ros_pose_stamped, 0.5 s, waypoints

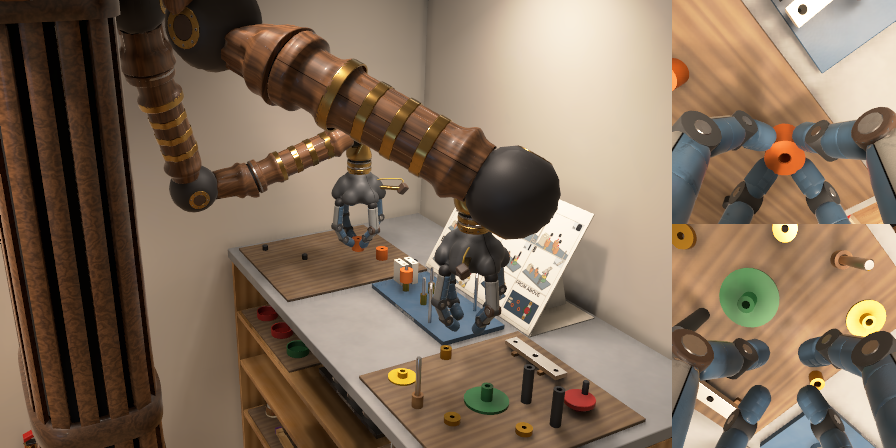R 541 -235 161, 0 0 -100, 0 100 0, 40, tips 0 -30 179, 30 0 179, 0 30 179, -30 0 179. L 596 301 113, -1 1 -100, 12 -99 -1, 24, tips 0 23 176, 22 0 176, 0 -21 175, -22 0 175. Base. Camera -222 -1219 826, 42 83 -36, 89 -45 -1
right_pose: {position: {x: 0.5407, y: -0.2354, z: 0.1610}, orientation: {x: 0.000, y: -1.000, z: 0.000, w: 0.001}}
right_gripper: {position: 0.0398}
right_thumb: {thumb_x: 0.0000, thumb_y: -0.0297, thumb_z: 0.1791}
right_index: {index_x: 0.0297, index_y: -0.0001, index_z: 0.1790}
right_middle: {middle_x: 0.0000, middle_y: 0.0297, middle_z: 0.1790}
right_ring: {ring_x: -0.0297, ring_y: -0.0001, ring_z: 0.1790}
left_pose: {position: {x: 0.5958, y: 0.3015, z: 0.1134}, orientation: {x: -0.998, y: -0.061, z: 0.005, w: 0.006}}
left_gripper: {position: 0.0243}
left_thumb: {thumb_x: 0.0000, thumb_y: 0.0233, thumb_z: 0.1757}
left_index: {index_x: 0.0224, index_y: 0.0000, index_z: 0.1757}
left_middle: {middle_x: -0.0003, middle_y: -0.0206, middle_z: 0.1751}
left_ring: {ring_x: -0.0215, ring_y: 0.0002, ring_z: 0.1754}
base: {forward: 0.0000, left: 0.0000, turn_left: 0.000}

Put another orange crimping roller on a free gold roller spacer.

right_pose: {position: {x: 0.5409, y: -0.2359, z: 0.1607}, orientation: {x: 0.000, y: -1.000, z: 0.000, w: 0.001}}
right_gripper: {position: 0.0392}
right_thumb: {thumb_x: 0.0000, thumb_y: -0.0295, thumb_z: 0.1790}
right_index: {index_x: 0.0293, index_y: -0.0001, index_z: 0.1792}
right_middle: {middle_x: 0.0000, middle_y: 0.0294, middle_z: 0.1792}
right_ring: {ring_x: -0.0294, ring_y: -0.0001, ring_z: 0.1792}
left_pose: {position: {x: 0.7048, y: 0.1295, z: 0.1262}, orientation: {x: -0.997, y: 0.080, z: 0.001, w: 0.000}}
left_gripper: {position: 0.0096}
left_thumb: {thumb_x: 0.0000, thumb_y: 0.0051, thumb_z: 0.1642}
left_index: {index_x: -0.0063, index_y: 0.0001, index_z: 0.1570}
left_middle: {middle_x: -0.0001, middle_y: 0.0068, middle_z: 0.1567}
left_ring: {ring_x: 0.0069, ring_y: 0.0001, ring_z: 0.1567}
base: {forward: 0.0001, left: -0.0002, turn_left: 0.000}
